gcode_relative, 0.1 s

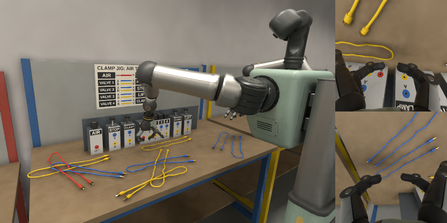R 469 -293 187, 9 -1 -100, -1 100 -1, 40, tips 0 -30 129, 23 103 129, 0 28 130, -23 102 129. L 641 311 76, 26 -5 -96, -1 100 -6, 24, tips 0 22 129, 23 -103 129, 0 -20 130, -23 -103 129. Base. Camera -314 812 527, 80 -54 -25, -55 -83 4

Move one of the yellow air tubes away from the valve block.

T1 G91 G1 X0.4 Y0.1 Z-0.1 A0.0 B0.0 C0.0 S39.4
T2 G91 G1 X10.4 Y0.0 Z-3.7 A0.0 B0.0 C0.0 S23.9
